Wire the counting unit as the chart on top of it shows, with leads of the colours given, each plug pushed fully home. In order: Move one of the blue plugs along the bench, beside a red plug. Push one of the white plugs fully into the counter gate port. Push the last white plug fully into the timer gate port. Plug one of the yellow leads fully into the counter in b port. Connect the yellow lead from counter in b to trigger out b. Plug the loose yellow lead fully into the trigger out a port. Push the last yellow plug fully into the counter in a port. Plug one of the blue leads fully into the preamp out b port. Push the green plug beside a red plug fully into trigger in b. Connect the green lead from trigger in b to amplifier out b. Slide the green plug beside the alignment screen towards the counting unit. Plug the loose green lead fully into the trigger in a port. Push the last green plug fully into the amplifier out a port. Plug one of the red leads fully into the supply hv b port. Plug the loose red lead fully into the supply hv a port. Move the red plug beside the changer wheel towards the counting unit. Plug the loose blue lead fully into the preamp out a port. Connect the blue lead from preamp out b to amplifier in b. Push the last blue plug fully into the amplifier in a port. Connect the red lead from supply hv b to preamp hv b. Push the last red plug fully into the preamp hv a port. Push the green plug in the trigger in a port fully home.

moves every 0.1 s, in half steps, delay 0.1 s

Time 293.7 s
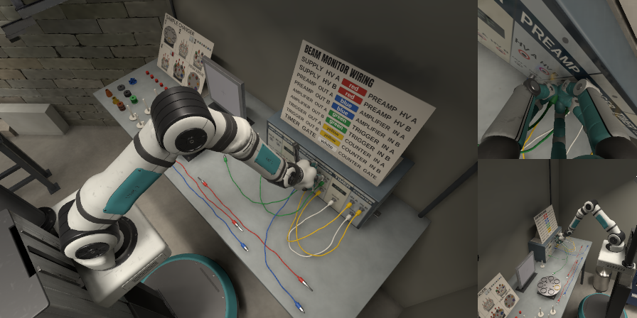C556 R551725384553574541554507416007t500490644i509497643m505508643r495515645l488492645e466593337

hold
hold
hold
hold
hold
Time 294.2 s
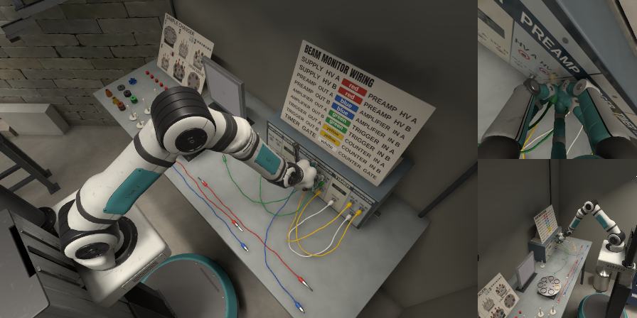C556 R551725384553574541554507416007t500490644i509497643m505508643r495515645l488492645e466593337

R498500501511498488500t500504497i493502496m497494496r504488493l510507493
R495502497523498479500t500498499i500500499m501500499r500494496l504505496
R494502493526500474500t500489502i510497502m507508502r494502500l493501500
R494500493526500474500t500485503i515495504m510513504r491507502l488499502
R494500493526500474500i514496504m509512504r491507502l487500502
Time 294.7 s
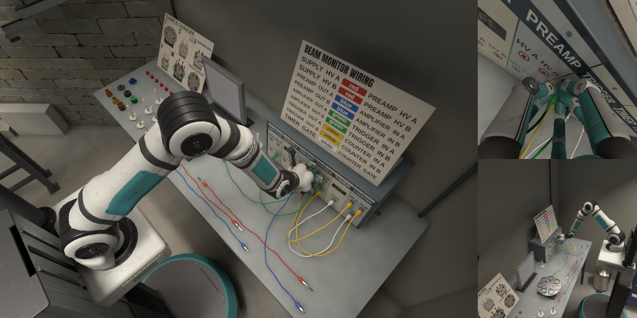C556 R550725384563558551556511418016t500484644i513495643m508511643r492517645l485491645e470598336

R494502493526500474500r491505502l488501502
R493508491526500474500r493504501l495501501
R493512490524500476500r495502501l499500500
R493514490516500485500i501500500m501501500
R495514491r500499500
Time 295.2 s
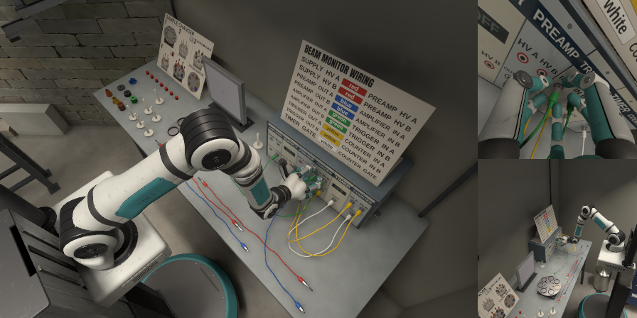C556 R549726383573532560559516421038t500474647i525492647m515521647r482523647l473492647e477608335

R496506493501500498500r502499500l501500500
R497502497r503498499
hold
Rt500502500i498501500m499499500r502498500l502501500
Rt500505500i495502500m497496500r503496500l505502500
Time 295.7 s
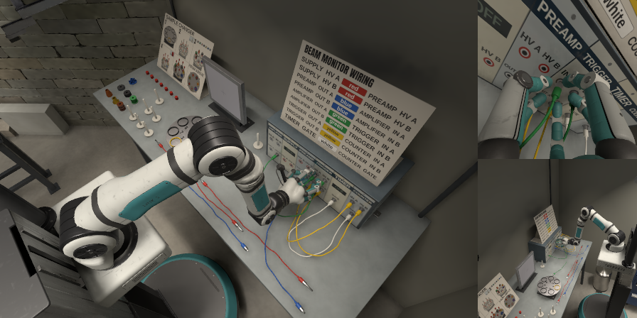C556 R549728382574529561559516421037t500474647i525492647m516521647r484522647l474492647e479612335

Rt500505500r503496500
Rt500505500i495501500m497496500r504496500l505502500
Rt500505500i494501500m497496500r504496500l505502500
Rt500505500i495501500m497496500r503496500l505502500
Rt500505500i494502500m497496500r503495500l506502500
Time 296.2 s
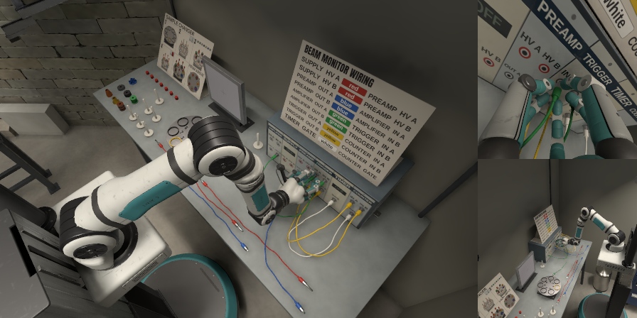C556 R549728382574529561559516421025t500480647i519494647m512517647r488517647l480494647e479612335

Rt500505500i494502500m497495500r503495500l506502500
Rt500505500i494502500m497495500r504495500l506502500
Rt500505499i494502499m497495499r504495499l502500499
Rt500504500m496495500r501499499
Rt500502499m498498499r502497498l505501498
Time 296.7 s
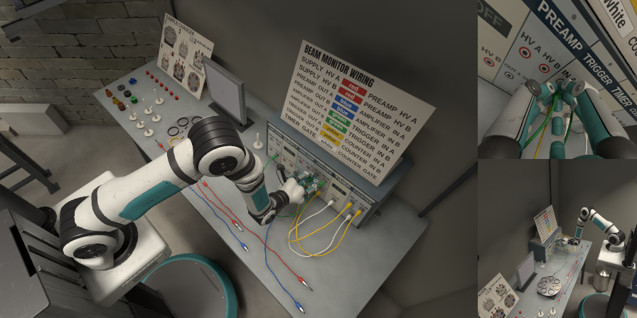C556 R549728382574529561559516421012t500487647i513496648m509511647r491512648l486496648e479612335

Rt500508495i488504492m493491493r508489492l514504493
Rt500514492i480507488m489485488r513482488l521507488
Ri480507487m489485488l521507488
Ri481506488
Rr512483488
Rt500513492i481506487m489485488r512483487l520507487
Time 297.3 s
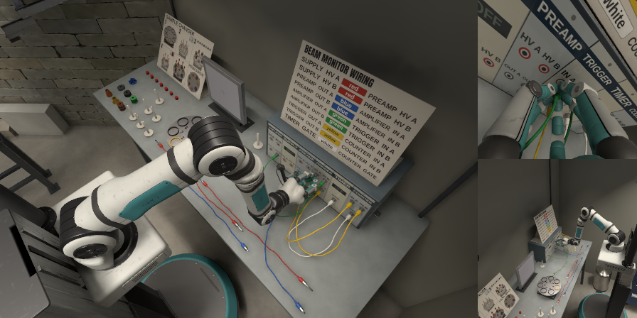C556 R549728382574529561559516421009t500489647i511496647m507510647r492511647l488496647e479612335

hold
Rt500514491i479507486m488484487r513482486l521507486
R500496500497502503500r513481486
R501494502495504505500m487483487l522507486
R504496505t500515490i477507484m487482485r514480484l523507484
R508498506498500501500t500517489i475508482m485480483r515478482l525508482
R511498509498500501500
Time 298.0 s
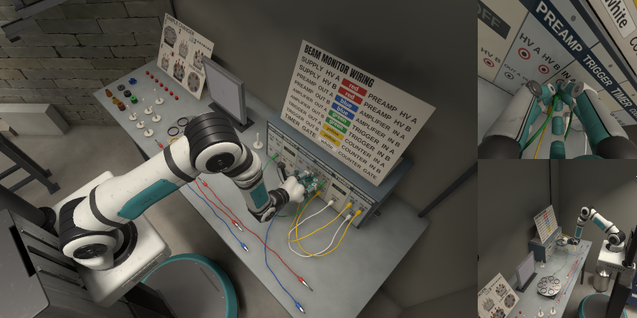C556 R549728382574532559558516420008t500489646i511497647m507510646r493511647l488496647e478610336

R512500511
R514500513
R514500513
hold
hold
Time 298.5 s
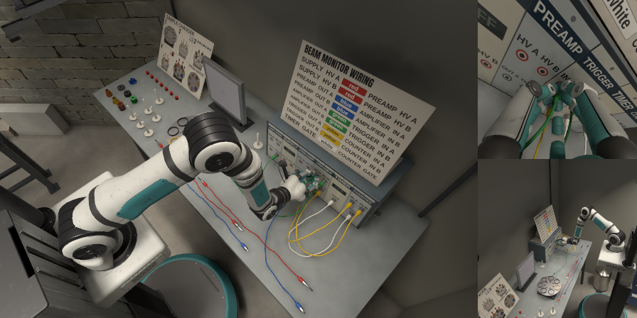C556 R550728383574532559557515420008t500489646i511497647m507510646r493511647l488496647e478610337

R508498506t500514491i479507485m487483485r514480484l522507484
R505498503t500502496i492502493m495494493r505492492l509503492
R502500501t500489500i509497499m505507499r496505498l493498498
R500500500t500485501i514495500m508511501r492510500l487496500
R495498497t500484502i516495501m509513502r491511501l486495501
R490496495t500491501i511496502m506509502
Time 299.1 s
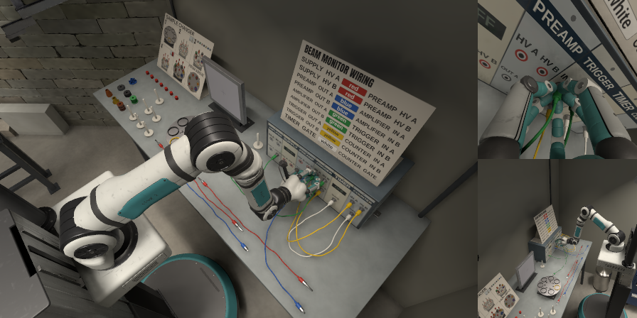C556 R551728383574532559558515420019t500481646i516495645m510514645r490514645l484495645e478610337

R489496491t500498501i504499501m503504501r497504501l496499501
R491496490t500499500i501500500m501501500l499500500
R488488487495500505500t500498500i502500500m501502500r499502500l498500500
R482478482489500512500
R480464483484500517500
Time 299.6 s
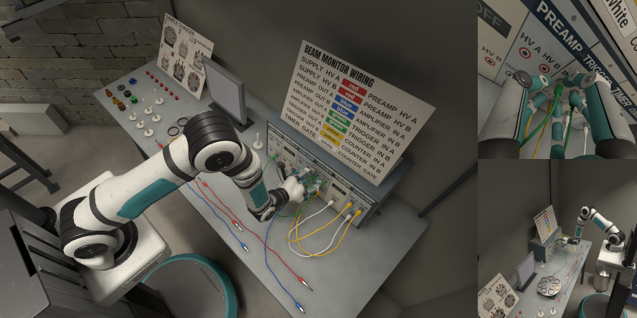C556 R548727381573534559557515419040t500472647i526492647m516522647r483522647l474492647e477607335

R481454485481500522500
R479444485478500525500
R473440485476498526500
R451452487482488518500
R426470496491476507500
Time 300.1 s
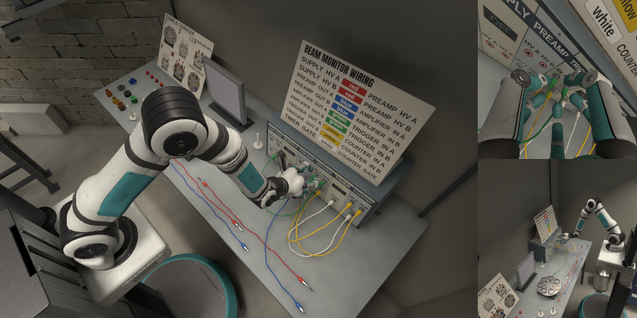C556 R542715377564558551555512417043t500471647i528491647m517524647r483524647l472491647e462586331

R412490511495470504500
R410502526497470505500
R410510536498470507500
R410514542498470507500
R413520546498470507500
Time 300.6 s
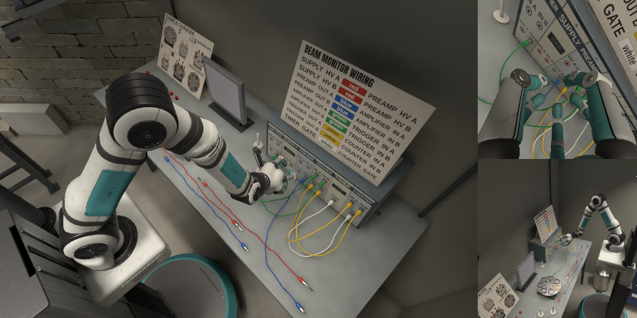C556 R519713382546565561573510433043t500471647i528491647m517524647r483524647l472491647e454579329

R416524547498470509500
R418526548500468508500
R418526548500468506500
R421528550498468507500
R421530552498468507500
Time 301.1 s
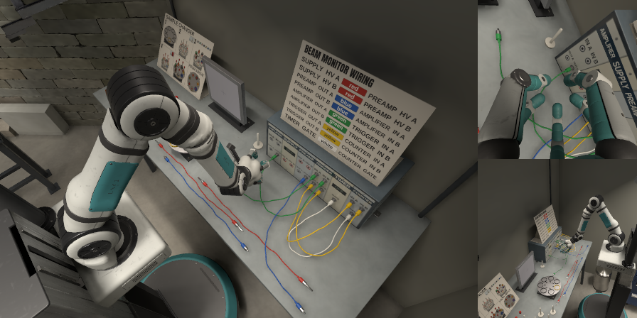C556 R496720395524568569589514456043t500471647i528491647m517524647r483524647l472491647e453581337

R423532551500466506500
R424532549500466506500
R429536549499466504500
R434540552499466504500
R439544549501464504500
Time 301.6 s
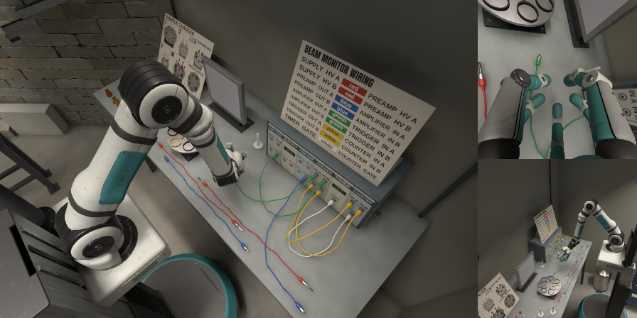C556 R475729410498570571597518485043t500471647i528491647m517524647r483524647l472491647e454587349

R446546543501464504500
R459544532501470504500
R473538520501476504500
R488522508501486502500
hold
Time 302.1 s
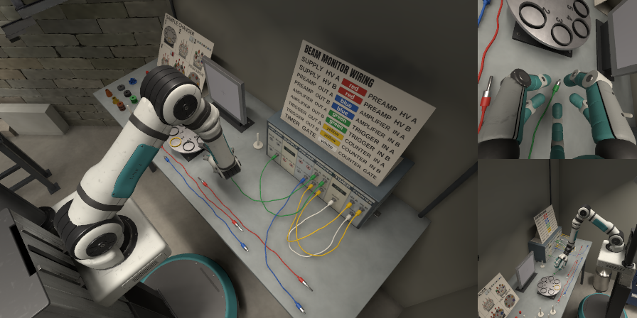C556 R461742421475570567597522514043t500471647i528491647m517524647r483524647l472491647e457600360

R499498496
hold
R500500500
R505508511
R508518521
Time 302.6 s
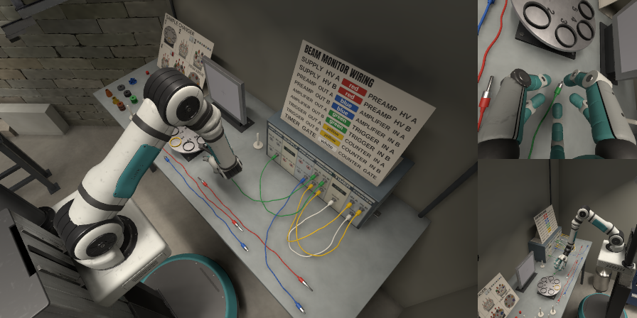C556 R461743422473570566596522516043t500471647i528491647m517524647r483524647l472491647e457601361

R510524526
R509526524502502499500
R511526524
R509524524
R501520518
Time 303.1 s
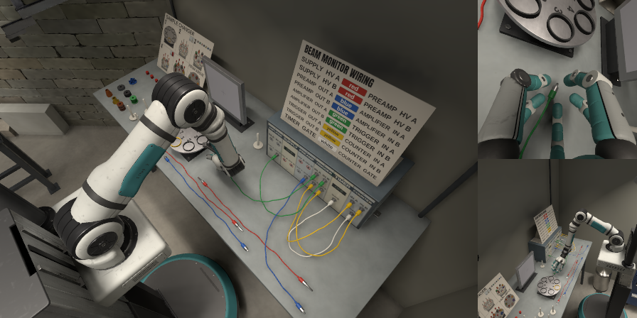C556 R463750429474569567596522515043t500471647i528491647m517524647r483524647l472491647e459609366

R495518512
R495516505
R498514501
R499510498
R501504498t500502500i498500500m499498500r501498500l502500500
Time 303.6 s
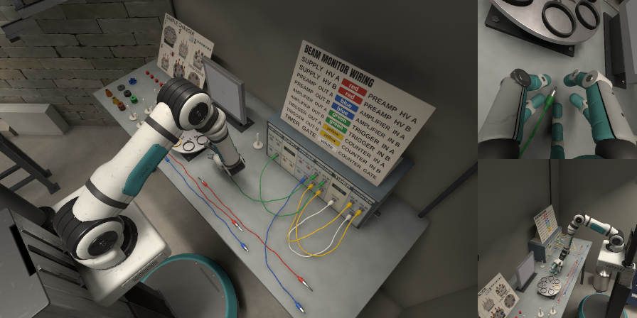C556 R463755432474569567596522515043t500471647i528491647m517524647r483524647l472491647e459614369

R501502498t500506500i495501500m497495500r503496500l505501500
R501504498t500509500i491502500m495492500r505493500l508502500
R499506498t500511500i489503500m494491500r506491500l510503500
R499506498t500506500i495502500m496495500r503496500l504502500
Rt500505500i494502500m497495500r499500500l505502500
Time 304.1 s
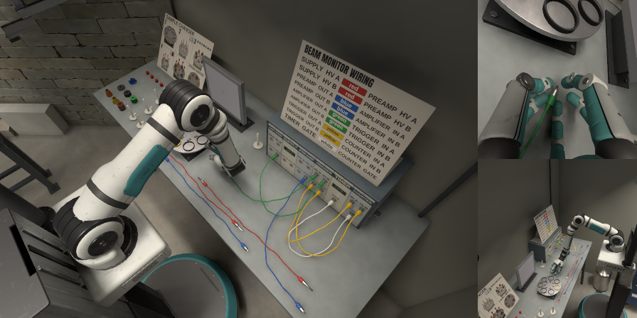C556 R463757433474569567596522515028t500479647i521493647m513518647r487518647l479492647e460616369

R499500496t500502499i497501499m498497499r500497499l502503499
Rt500504497i494502496m496495496r503494497l505504497
Rr503493497
R499496498t500505498i493502496m496494496r504491496l507505496
R500486500t500507497i491503495m494492495r505487494l511506494
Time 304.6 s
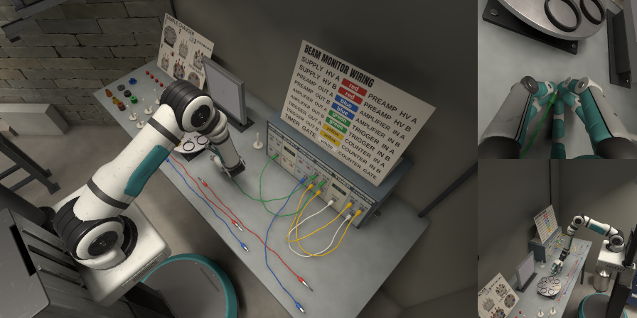C556 R463758432474569567596522515015t500485645i513495644m508511644r492517646l484492646e460616369

R498476501t500505498i493502497m496494497r504489495l509506495
R498468499t500505497i492503496m496494496r504488494l510507494
R499460498m496494496r504488494l510508494
R501454496t500505498i492503496
R501450496500502500500m496494496
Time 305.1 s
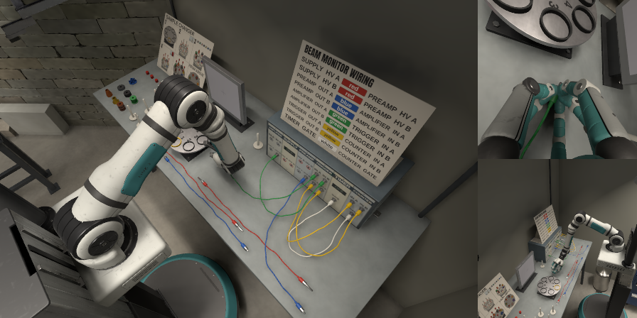C556 R463751433474569567596522515008t500489643i509497643m505508642r495514645l487491644e458611368

R505450495502514499500
R509452493503528497500r504487493
R515456487501532496500t500505497i492503495m496493496l510508494
R521462486500534494500
R529470484500534494500
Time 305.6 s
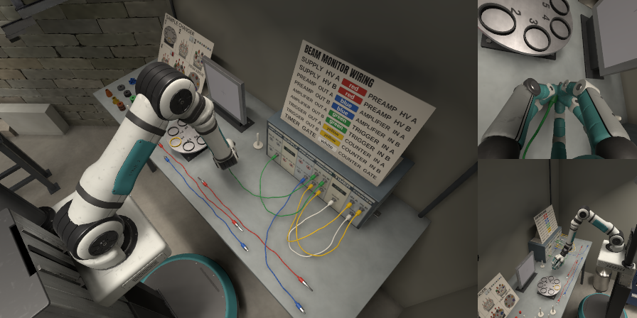C556 R465739431487569571598520498007t500489644i509497643m505508643r495514645l488491645e452598363

R534478482500534494500
R540482480498534492500
R540484480496534493500
R545488483496534495500
R549496482496534495500
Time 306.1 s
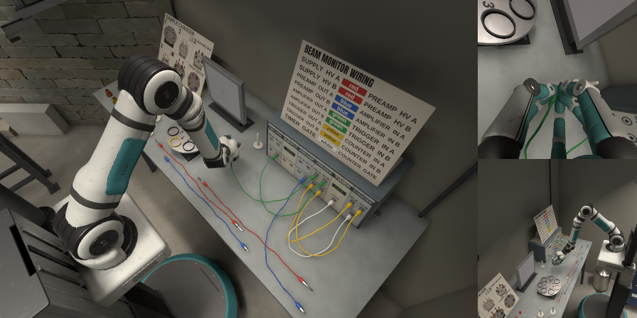C556 R476733427514570570593514467007t500490644i509497643m505507643r495514645l488491645e447591361

R553498483496534495500
R553500483496534495500
R552506487496534495500
R553510489497534497500
R552516493498534499500
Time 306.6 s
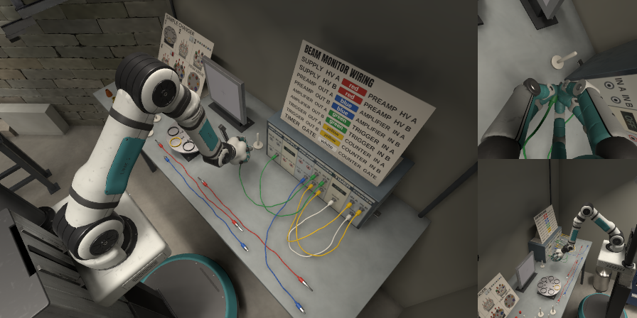C556 R490734423538571559579509439007t500490644i509497643m505507643r495514645l488491645e447592362

R552520500498534499500
R550524507498534499500
R545526510498534501500
R532524512499528502500
R522518510501518502500
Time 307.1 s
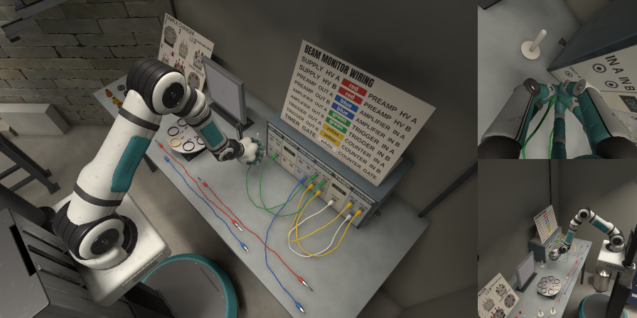C556 R505740423554573542556507417007t500490644i509497643m505507643r495514645l488491645e448599367

R512508505500510500500
R504500499500504500500
R499496498
R499498498
hold
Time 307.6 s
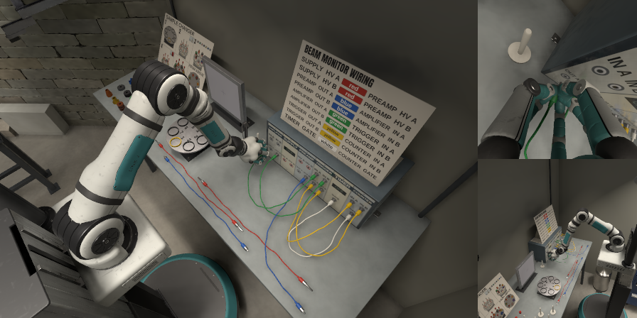C556 R508743425557573537548507412007t500490644i509497643m505507643r495514645l488491645e448602370

hold
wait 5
R511500503499500502500
R521502507497502503500
R518502505
R511500503
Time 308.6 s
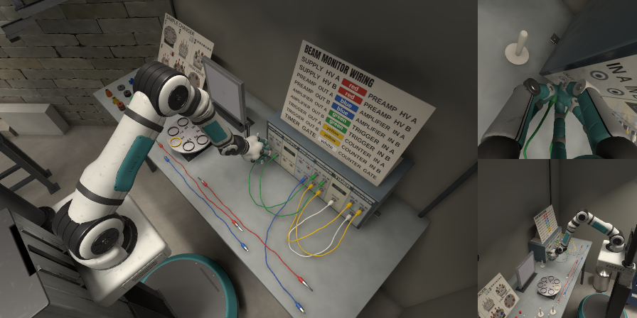C556 R510743426556574536547507412007t500490644i509497643m505507643r495514645l488491645e449603370

R509498502
R507496502
R509494504
R509494504
R509496502
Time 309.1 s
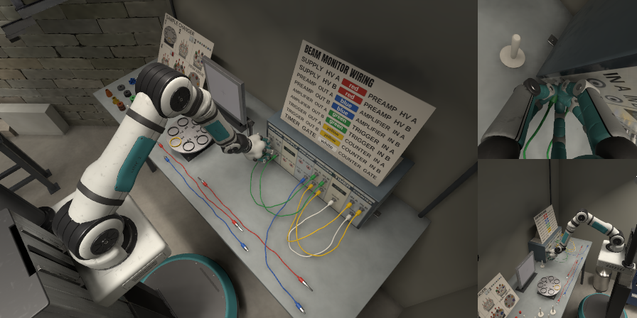C556 R512743427556575535547507412007t500490644i509497643m505507643r495514645l487491645e450604370

hold
hold
R503498497511498488500r505488493l510507493
R500502494521496477500t500500499i498501498m500499498r502492496l505505496
R498502494525496472500t500491502i508498502m506507502r495501500l496502500
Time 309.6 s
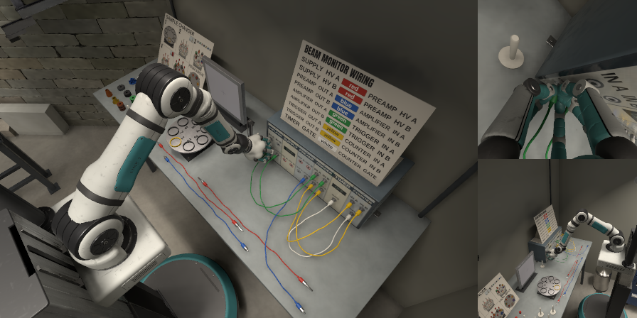C556 R512743427558572538548507412007t500490644i509497643m504507643r495514645l487491645e450605370

R498500494527494471500t500485503i515496504m510513504r491507502l489500502
R496500495527494471500t500486503i515496503m510513504r490508502l488500502
R495504491525494472500r490507502l488501502
R493508491525494472500t500497500r491505501
R493510491526494474500r493504501l498500501
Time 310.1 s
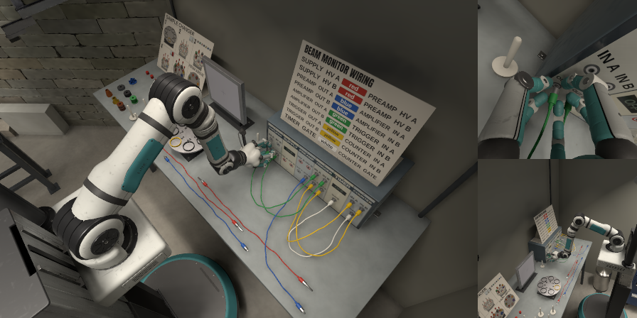C556 R512743426571545555555514418034t500474647i523493646m514520646r487521646l476491646e454616374

R493512490516496483500r497502500l501500500
R495512489r502499500
R498506494
R499502496r503498500
Rl501500500
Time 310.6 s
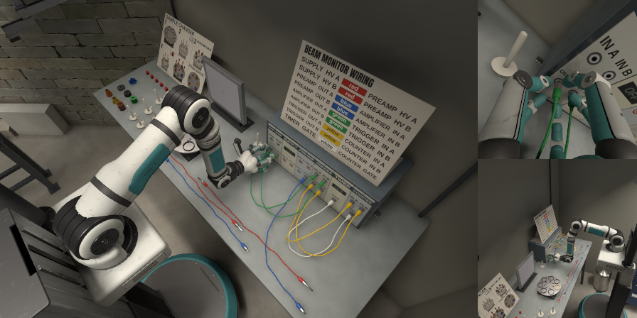C556 R511746425574529561559516421038t500474646i525492646m516521647r483523647l474492647e457626376

Rt500501500i499500500m499499500r501499500l502500500
Rt500505500i496501500m497496500r503496500l506502500
Rr503496500
Rt500505500i496501500m497496500r504496500l506502500
Rt500505500i496501500m497496500r504495500l506502500
Rt500505500i496501500m497496500r504495500l506502500
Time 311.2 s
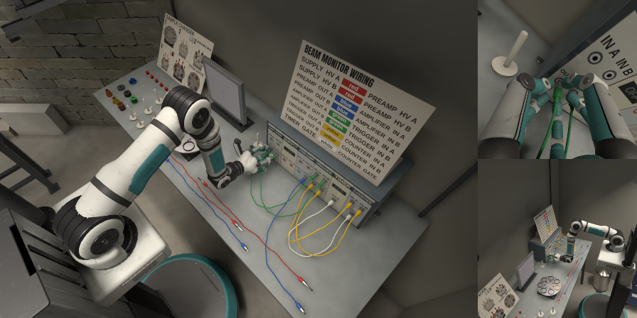C556 R511746425574529561559516421028t500479646i522493646m513518647r486518647l479493647e457627376

Rt500505500i496502500m497496499r503495499l506502499
Rt500505500i495502500m496495499r504495499l506502499
Rt500505500i495502500m497496500r503495500l506502500
Rt500505500i495501500m497497500r503496500
Rt500501500i495501500m497496500r500500499l500500499
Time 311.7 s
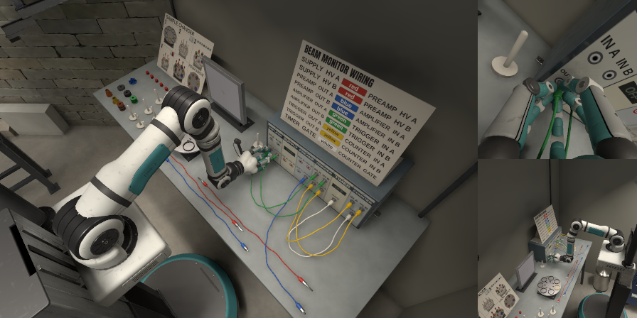C556 R511746425574529561559516421014t500486647i516495647m509512646r491512647l487496647e457627376

Ri495502500m500500499r500500499
Rt500505497i495502497m496495497r505494496l508503496
Rt500512494i488504492m492489492r510486492l518506491
Rt500514492i484505488m489485489r512483488l521507488
Ri484505489r511484489
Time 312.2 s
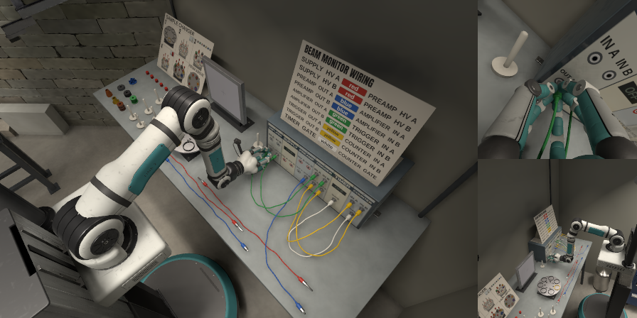C556 R511746425574529561559516421010t500488647i513496647m508511647r492511647l488496647e457627376

Rt500512493l518506489
hold
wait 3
R501498496
hold
hold
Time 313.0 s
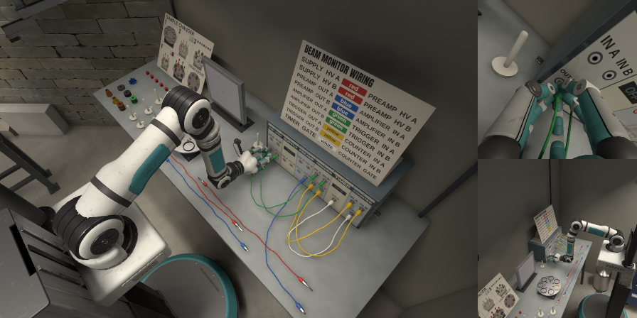C556 R511746425574529561559516421009t500488646i513496646m508510646r493511647l489497647e457627376

R501498498t500515491i481506487m487483486r511482486l521507485
R504496499t500516490i479507486m486481485r513480485l523508484
R506496500501502502500t500517490i478507485m485481484r513479484l524508483
R509496504
R512496507
R515498508
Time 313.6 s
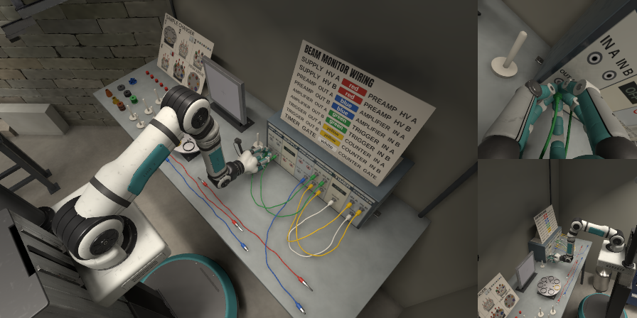C556 R511746425574530561559516421009t500489646i512496646m508510646r493510646l489497647e457626376

R518498512
R520496513
R520496513t500517489m486481484r515480483l525508482
hold
hold
R518494513
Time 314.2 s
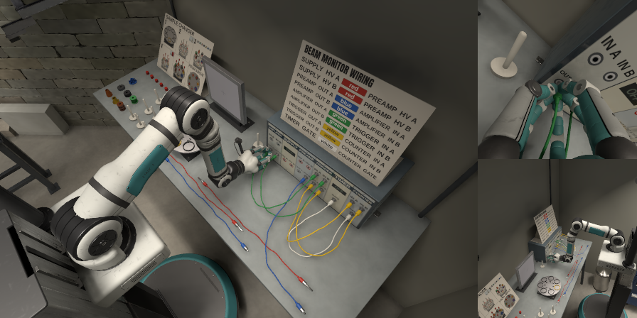C556 R512746425574530561559516421008t500489646i512496646m507510646r493511646l489497647e457626376

hold
R518496513
R516498512
R515500510
R517500508
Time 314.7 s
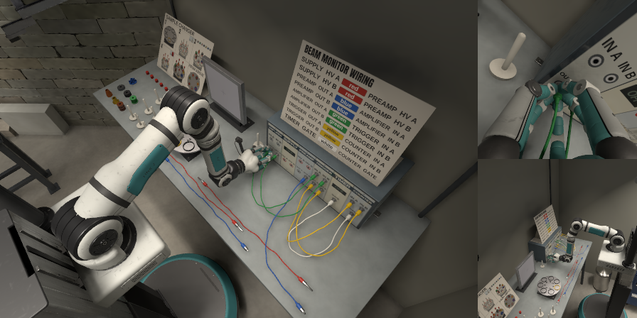C556 R512746426574530560558516421008t500489646i512496646m507510646r493510646l489497647e457627376

hold
R519496507
R517496508
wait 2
R512496507t500509495i489504493m493490493r508489493l513504492
R509496504t500501500i499500500m500499500r500499500l501500500
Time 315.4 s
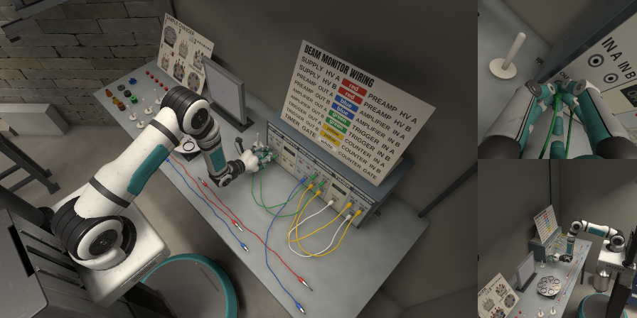C556 R512746426574530561559516421008t500489646i512496646m507510646r493510646l489497647e457627376

R506498500t500499500i501500500m500501500r500501500l499500500
R504498501m500501500r500501500
R502498499t500500499i501500499r500501499l500500499
R498498494t500499499m501501499l500500499
R495498491t500495499i505499500m503504499r497504499l496499499
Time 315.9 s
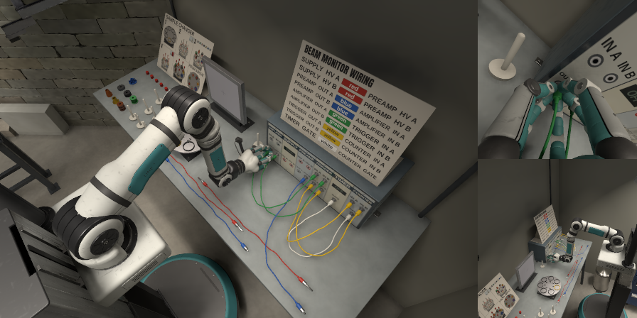C556 R512746426574530560558516420013t500486647i514495646m508512646r492512647l487496647e457626376

R490496486498500501500t500498499i502499500m502502500r499501500
R484488482495500505500t500495499i505499500m503504500r497503500l493498499
R480476481491500511500t500494501i506498501m504505501r496505501l493497500
R482462482484500517500t500491501i509497501m506508501r494508500l491497500
R485452484479500523500t500491501i510497501m506509501r494509501l491497501
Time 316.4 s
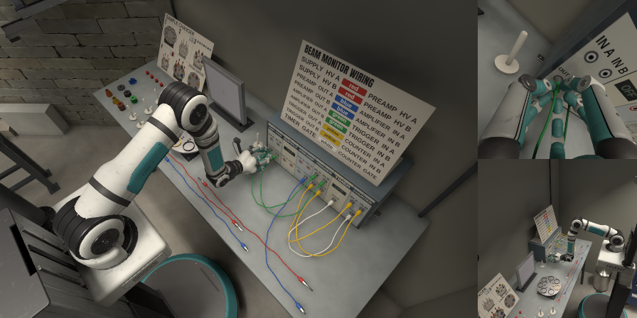C556 R509744423573535559558516420022t500480646i519494646m511515646r489515646l481494646e455621375

R486442481476500526500t500493500i507498500m504506500r495506500
R484440480476498526500i503499500m502503500
R476452476484484515500
R471470471491472507500
R465484464495466504500
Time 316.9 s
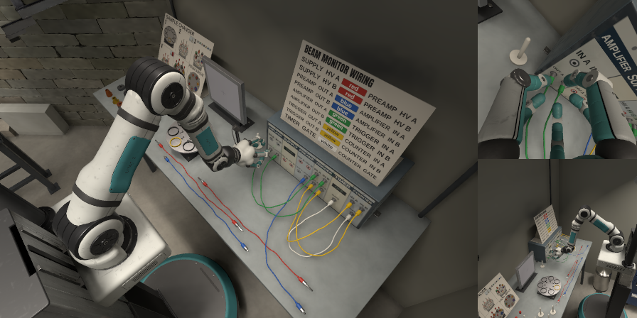C556 R503731418561559553559511420042t500471646i528491646m517523646r483523646l473491647e448596364

R458488462497464503500
R453494459497462505500
R452498457496464507500
R449506454496464507500
R448510455498464509500
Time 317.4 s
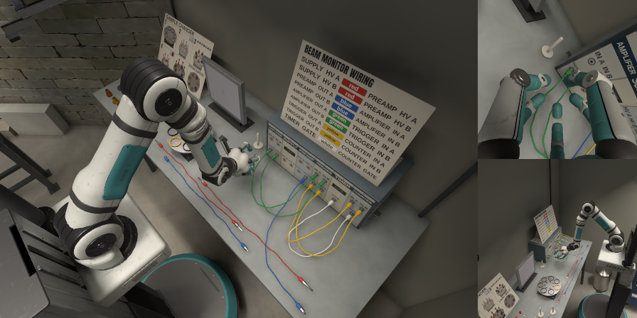C556 R491729408538564567581511443042t500471646i528491646m517523646r483523646l472491647e452589353

R448514457498464509500
R447516461497464511500
R448520463497464511500
R450522464499464511500
R454524470499464511500
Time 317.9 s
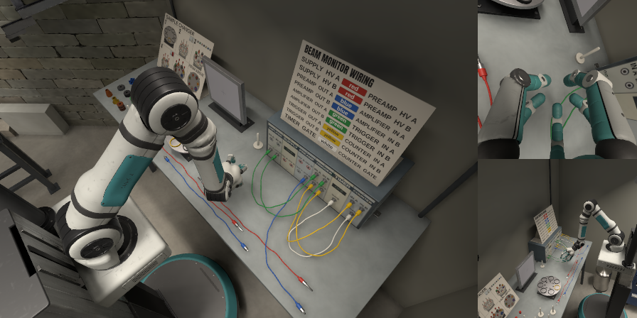C556 R475734397506568573595518475042t500471646i528491646m517523646r483523646l472491647e460590343

R457526475500464508500
R460528478500464508500
R465528479500464506500
R468528482499462504500
R473526487499462504500
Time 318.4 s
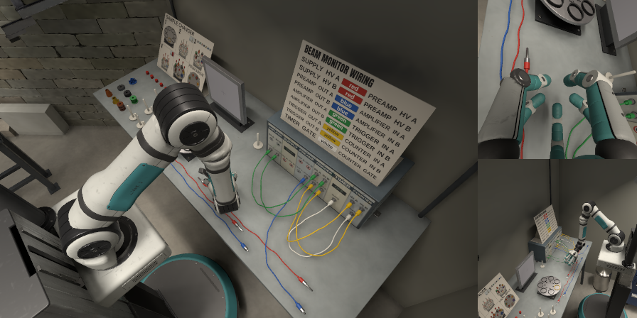C556 R464740391480568570597524505042t500471646i528491646m517523646r483523646l472491647e467597342

R478522490501464502500
R481520493499464498500
R484520496499464498500
R489520499499466498500
R492518500501468496500
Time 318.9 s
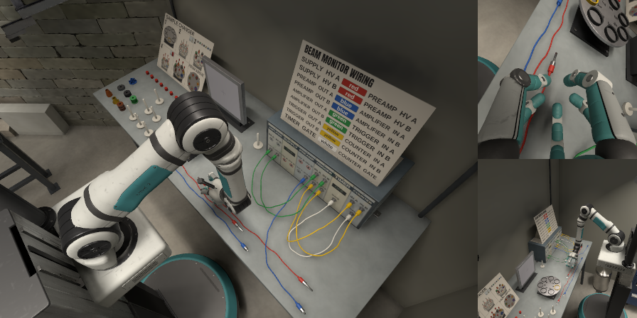C556 R457747388457568559589524537042t500471646i528491646m517523646r483523646l472491647e471604344

R494512502501474496500
R496506501499486498500
hold
hold
hold
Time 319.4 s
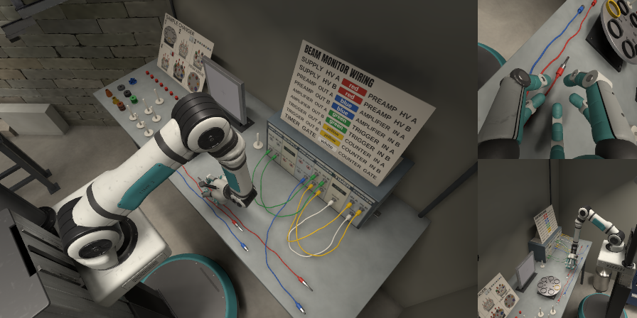C556 R456750389448569550581523553042t500471646i528491646m517523646r483523646l472491647e471607348

hold
hold
R498498501
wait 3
R486500510
R472502525500504500500
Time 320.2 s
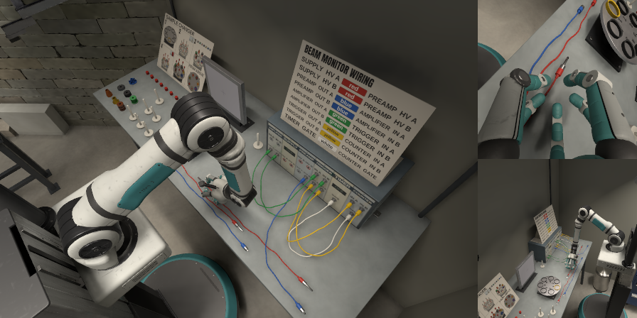C556 R456750389448569550582523553042t500471646i528491646m517523646r483523646l472491647e471607348

R465504531
R465504529500504500500
R466502526502504499500
R469502523502504499500
R478508517
